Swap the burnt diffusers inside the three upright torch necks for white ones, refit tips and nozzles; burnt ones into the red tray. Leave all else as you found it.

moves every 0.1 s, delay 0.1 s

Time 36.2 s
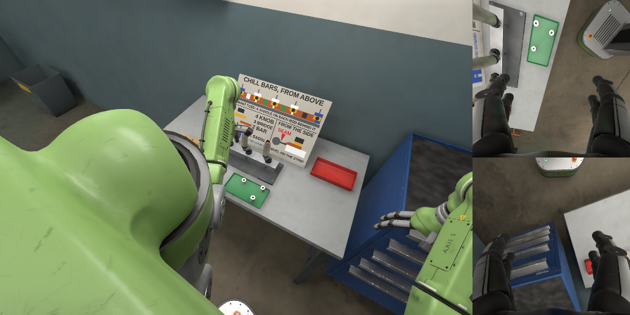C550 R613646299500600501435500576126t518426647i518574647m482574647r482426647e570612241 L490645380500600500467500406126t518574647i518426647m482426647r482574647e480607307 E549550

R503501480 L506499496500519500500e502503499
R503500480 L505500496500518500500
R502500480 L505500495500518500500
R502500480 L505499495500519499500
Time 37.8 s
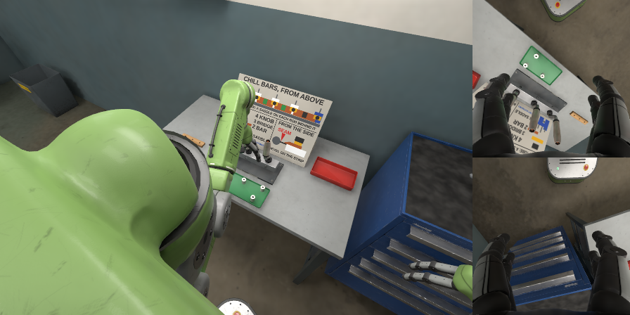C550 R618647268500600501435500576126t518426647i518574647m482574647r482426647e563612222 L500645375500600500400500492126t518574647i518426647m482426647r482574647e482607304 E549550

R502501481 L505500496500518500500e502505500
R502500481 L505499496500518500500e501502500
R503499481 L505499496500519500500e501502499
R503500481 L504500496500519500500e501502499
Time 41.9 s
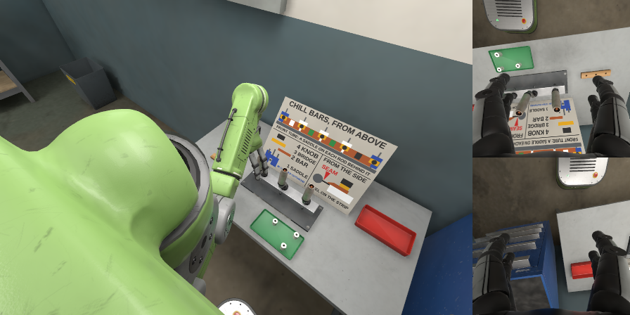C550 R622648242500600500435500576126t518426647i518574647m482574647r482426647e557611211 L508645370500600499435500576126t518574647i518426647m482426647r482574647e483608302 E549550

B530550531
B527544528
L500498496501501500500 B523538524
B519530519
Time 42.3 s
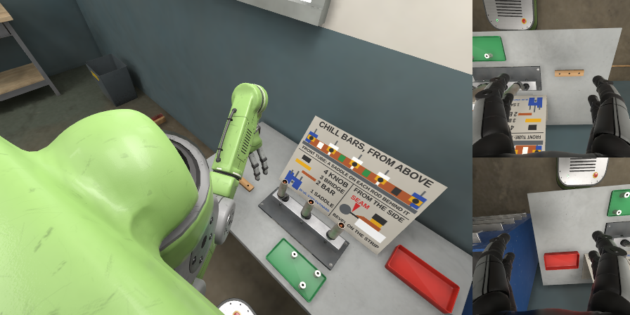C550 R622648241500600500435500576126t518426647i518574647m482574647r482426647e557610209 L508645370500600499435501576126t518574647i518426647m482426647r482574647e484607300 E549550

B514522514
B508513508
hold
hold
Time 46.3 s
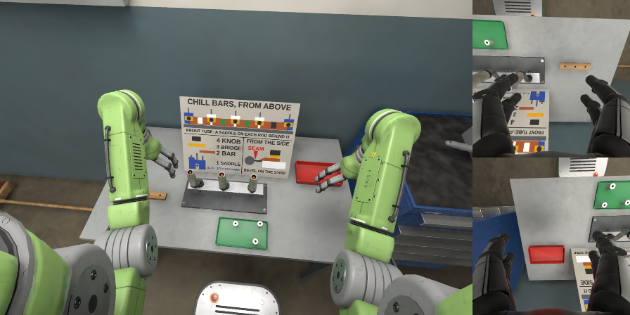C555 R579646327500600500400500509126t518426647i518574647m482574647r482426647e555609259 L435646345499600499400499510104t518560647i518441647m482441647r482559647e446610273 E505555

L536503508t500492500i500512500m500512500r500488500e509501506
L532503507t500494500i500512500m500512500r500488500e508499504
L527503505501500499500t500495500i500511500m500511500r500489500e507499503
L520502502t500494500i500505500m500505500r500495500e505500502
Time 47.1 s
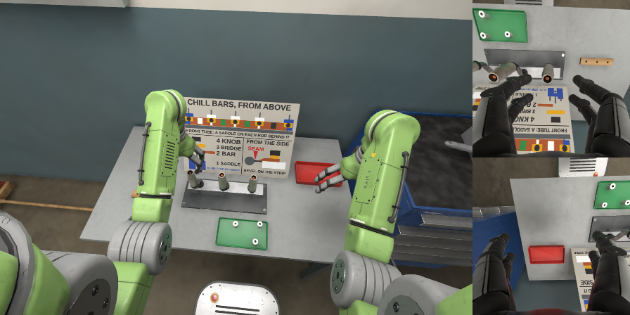C555 R579647327500600500400500509126t518426647i518574647m482574647r482426647e555609259 L457649350500600500400500509064t518542647i518462646m482462646r482538646e452611276 E505555

Lt500485498i500512498m500512498r500488498
Lt500502501i500489502m500489502r500511502
hold
hold
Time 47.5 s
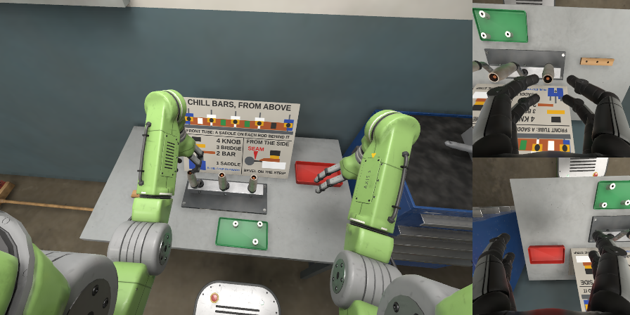C555 R579647327500600500400500509126t518426647i518574647m482574647r482426647e555609259 L457649349500600500400500509043t518532646i518473645m482473645r482527645e452612276 E505555

hold
hold
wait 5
L501503498t500499500i500501500m500501500r500499500
L502507498t500497500i500503500m500503500r500497500
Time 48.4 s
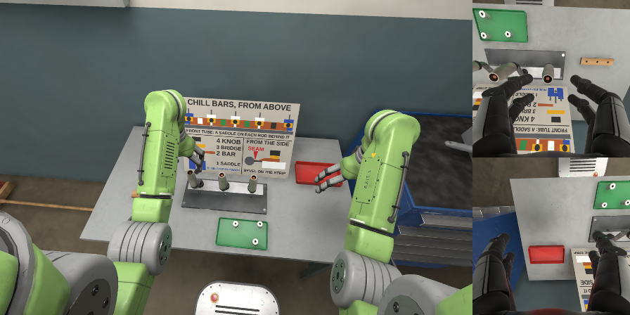C555 R579647327500600500400500509126t518426647i518574647m482574647r482426647e555609259 L457649349500600500400500509059t518538647i518463647m482463647r482537647e452612276 E505555

L503512497t500495499i500507499m500507499r500493499e501504496
L504516496t500485497i500521495m500521495r500479495e501505494
L503520496t500496500i500503500m500503500r500497500e500508494
L501520497t500495499i500507499m500507499r500493499
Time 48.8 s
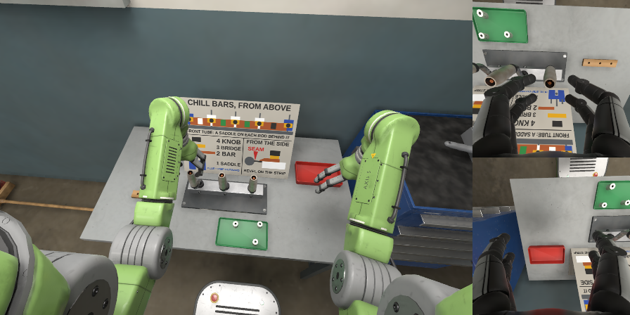C555 R579647327500600500400500509126t518426647i518574647m482574647r482426647e555610259 L458655349500600500400500509043t518531646i518471645m482471645r482529645e452614274 E505555

L500520498t500486497i500519495m500519495r500481495
L500519499t500498501i500501501m500501501r500499501
L500515499t500495500i500506499m500506499r500494499
L500509499t500506502i500489503m500489503r500511503
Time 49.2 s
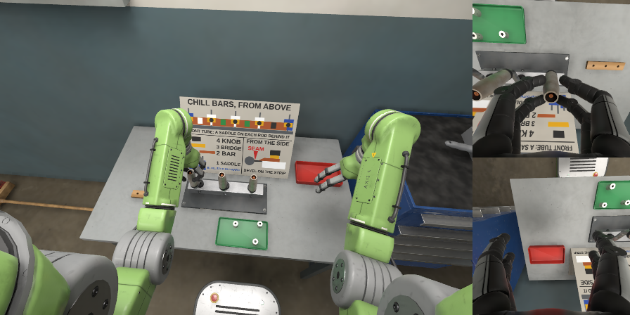C555 R579647327500600500400500509126t518426647i518574647m482574647r482426647e555609259 L459663348500600500400500509018t518519644i518485643m482485643r482515643e452618273 E505555

L500504499t500504501i500493502m500493502r500507502
L500501499
hold
hold
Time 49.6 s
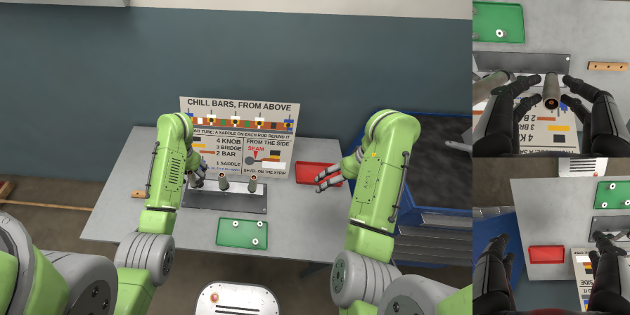C555 R579647327500600500400500509126t518426647i518574647m482574647r482426647e555609259 L459666348500600500400500509034t518525646i518476646m482476646r482524646e452620273 E505555

Lt500496500i500505500m500505500r500495500
hold
Lt500496500i500505500m500505500
Lt500496500i500505500m500505500r500495500
Lt500496500i500505500m500505500r500495500
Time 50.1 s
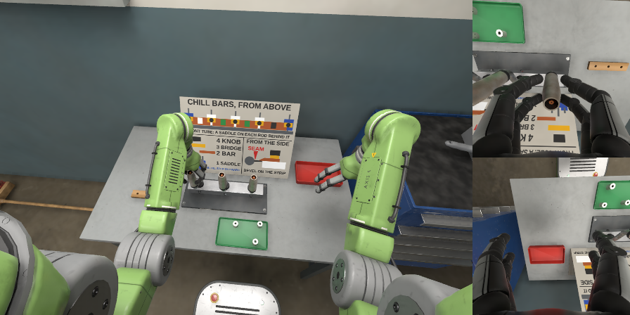C555 R579647327500600500400500509126t518426647i518574647m482574647r482426647e555609259 L459666348500600500400500509026t518521646i518480646m482480646r482520646e452620273 E505555

Lt500496500i500505500m500505500
Lt500496500i500505500m500505500r500495500
Lt500496500i500505500m500505500r500495500
Lt500496500i500505500m500505500r500495500
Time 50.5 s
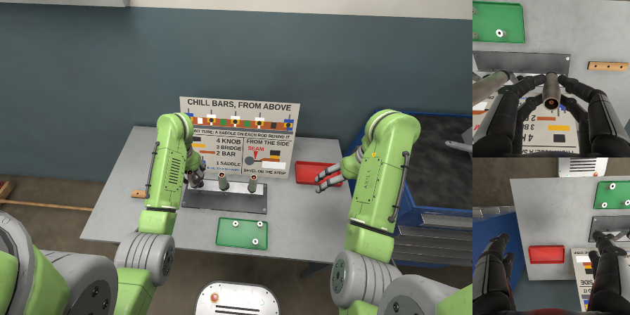C555 R579647327500600500400500509126t518426647i518574647m482574647r482426647e555609259 L459666348500600500400500509015t518516646i518485647m482485647r482515646e452620273 E505555

Lt500496500i500505500m500505500r500495500
Lt500496500i500505500m500505500r500495500
Lt500496500i500505500m500500499r500500499
Lt500496500i500500499m500499499r500501499
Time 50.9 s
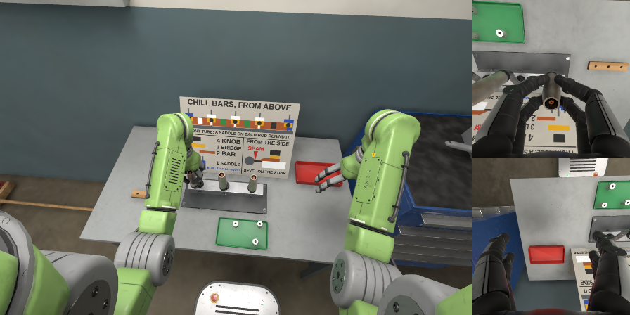C555 R579647327500600500400500509126t518426647i518574647m482574647r482426647e555609259 L459666348500600500400500509005t518511646i518490647m482490647r482511647e452620273 E505555

Lt500496498i500508496m500509496r500491496
Lt500488494i500520490m500522490r500478490
Lt500485491i500526486m500527486r500473486
Li500524487m500525487r500475487
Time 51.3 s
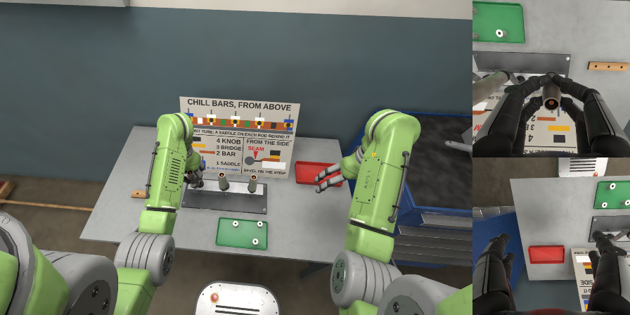C555 R579647327500600500400500509126t518426647i518574647m482574647r482426647e555609259 L459666348500600500400500509000t519507645i518494646m482492646r482509646e452620273 E505555

Lt499487493i500523487r500475487
Lt499486492i500526484m500526484r500472484
Lt499483491i500529482m500529482r500469482
Lt499482489i500531479m500531479r500467479
Lm500531480
Li500531480
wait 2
Lt499486493i500522487m500521488r500476487
Lt499505503i500506498m500506498r500491498
Lt499533510i500470508m500470508r500528508
Lt499557505i500441504m500441504r500547505
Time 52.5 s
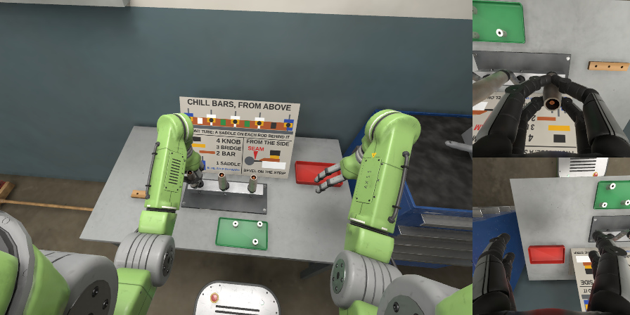C555 R579647327500600500400500509126t518426647i518574647m482574647r482426647e555609259 L459666348500600500400500509000t519506645i518494646m482494646r482509646e452620272 E505555

Lt500554500i500446502m500447502r500552501
Lt500533495i500462495m500462495r500538496
Lt500517495i500479494m500479494r500525494
Lt500508497m500488496
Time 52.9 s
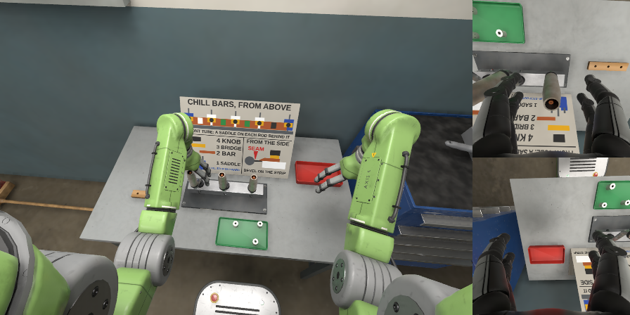C555 R579647327500600500400500509126t518426647i518574647m482574647r482426647e555609259 L459666348500600500400500509112t518566650i518438651m482438651r482560651e452620273 E505555

hold
Lt500499499i500500499m500501499r500500499
L500499500
L499499501t500495500i500502500
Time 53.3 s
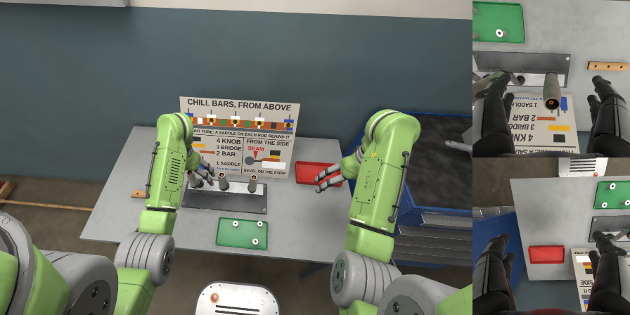C555 R579647327500600500400500509126t518426647i518574647m482574647r482426647e555609259 L459666348500600500400500509126t518573647i518427647m482427647r482573647e452620273 E505555

L499498502t500494500i500505500m500504500r500496500
L499498503t500493500i500507500m500507500r500493500
L500498504t500490500i500511500m500512500r500489500
L500499504t500491500i500511500m500511500r500490500
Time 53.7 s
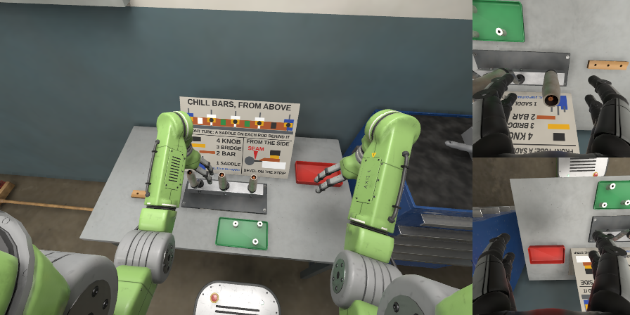C555 R579647327500600500400500509126t518426647i518574647m482574647r482426647e555609259 L459666350500600500400500509117t518566647i518433647m482433647r482567647e452619274 E505555

L500499504t500493500i500511500m500511500r500490500
L500499504t500495500i500511500m500511500r500490500
L500499503t500495500i500511500m500511500r500490500
L499498503t500494500i500511500m500511500r500490500
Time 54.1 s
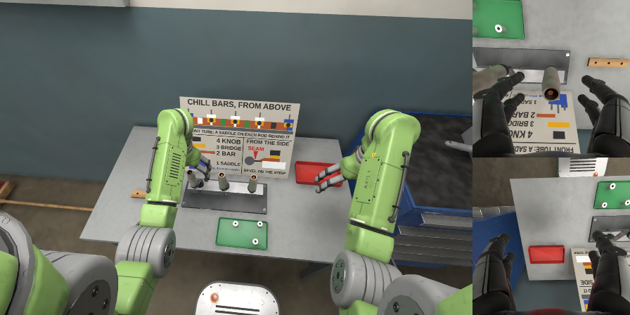C555 R579647327500600500400500509126t518426647i518574647m482574647r482426647e555609259 L459666352500600500400500509093t518555647i518447647m482447647r482554647e452619276 E505555

L499498502t500493500i500511500m500511500r500490500
L500499501t500492500i500505500m500505500r500490500
Lt500492500i500505500m500504500r500496500
Lt500491500r500496500
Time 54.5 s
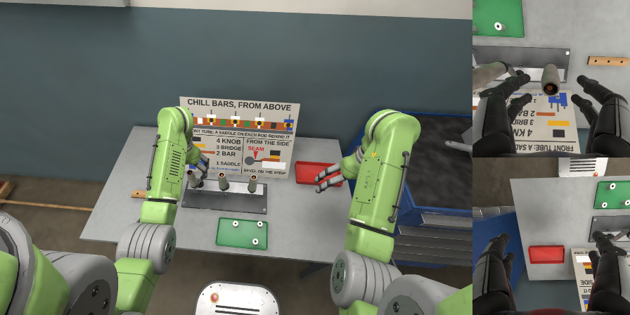C555 R579647327500600500400500509126t518426647i518574647m482574647r482426647e555609259 L459665353500600500400500509072t518547647i518459647m482460647r482542647e452618277 E505555

Lt500500499i500507499m500507499r500494499
Lt500491499i500519497m500519497r500480497
Lt500496500i500502500m500503500r500497500
L500499498t500490501i500502501m500503501r500497501
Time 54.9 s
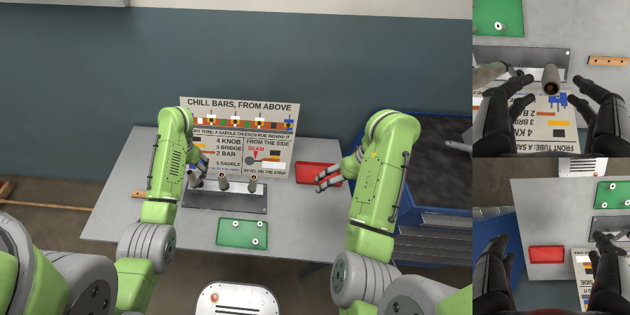C555 R579647327500600500400500509126t518426647i518574647m482574647r482426647e555609259 L459665353500600500400500509057t518540646i518468646m482468646r482533646e452618278 E505555

Lt500496500i500503501m500503501r500497501
Lt500495500i500505500m500505500r500495500
Lt500495500i500505500m500505500r500494500
Lt500495500i500505500m500505500r500494500
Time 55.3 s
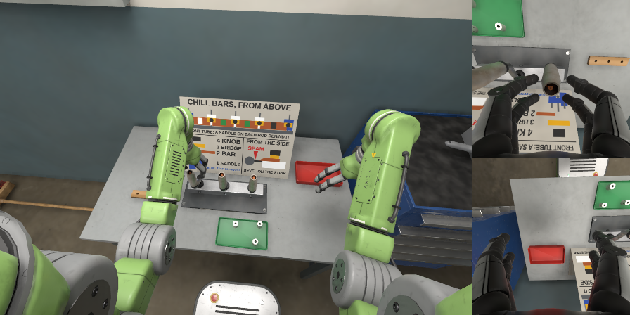C555 R579647327500600500400500509126t518426647i518574647m482574647r482426647e555609259 L459665353500600500400500509043t518532647i518473647m482473647r482527647e452618277 E505555

Lt500495500i500505500m500505500r500495500
Lt500495500i500505500m500505500r500494500
Lt500495500i500505500m500505500r500494500
Lt500495500i500500499m500505500r500494500
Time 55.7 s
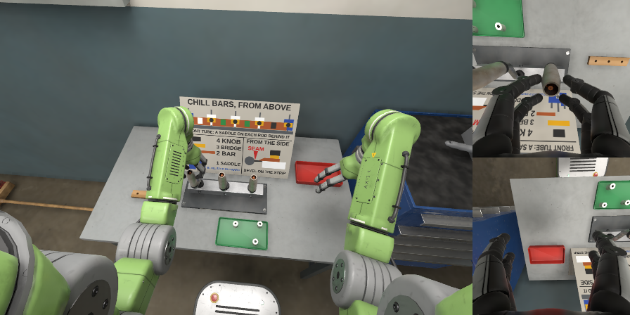C555 R579647327500600500400500509126t518426647i518574647m482574647r482426647e555609259 L459665353500600500400500509032t518525647i518478647m482479647r482521647e452618277 E505555

Lt500495500i500499500m500505500r500494500
Lt500499500m500505500r500494500
Lt500501500m500505500r500494500
Lm500505500r500494500
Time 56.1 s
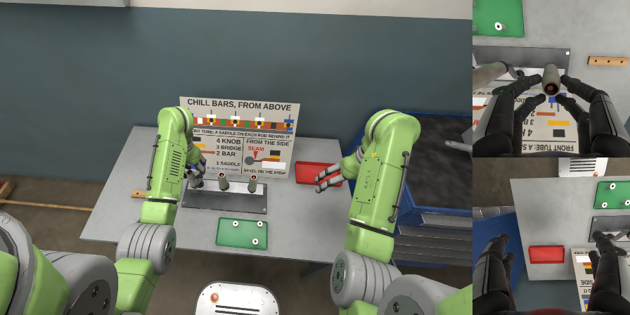C555 R579647327500600500400500509126t518426647i518574647m482574647r482426647e555609259 L459665353500600500400500509028t518521647i518477647m482484647r482514647e452618277 E505555

Lm500505500r500494500
Lm500505500r500494500
Lm500505500
Lm500505500
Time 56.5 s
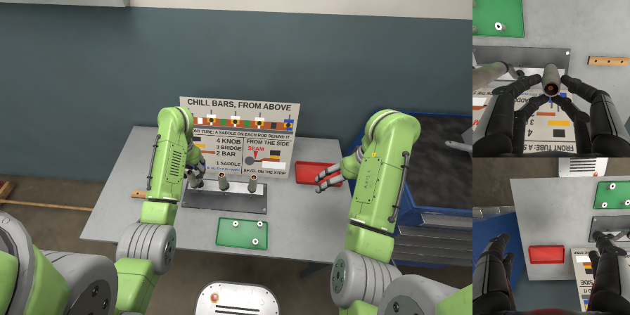C555 R579647327500600500400500509126t518426647i518574647m482574647r482426647e555609259 L459665353500600500400500509029t518522647i518477647m482490647r482507647e452618277 E505555

Lt500493498i500510497m500508496r500490495
Lt500481493i500527489m500524486r500474485
Lt500498499i500504499m500504498r500495498
Lt500487495i500520493m500520490r500480489
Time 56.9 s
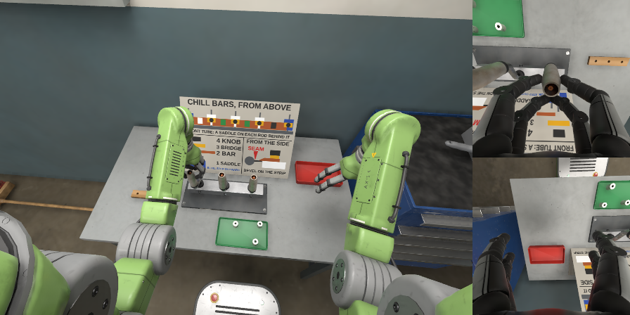C555 R579647327500600500400500509126t518426647i518574647m482574647r482426647e555609259 L459665353500600500400500509024t518520646i518480646m482494646r482504646e452618277 E505555

L500498499t500476489i500534483m500534478r500466477
L500497499t500469484i500542475m500541469r500459467
L500496499t500470484r500460468
L500495500t500470484r500460468
L500494500
hold
L499493499
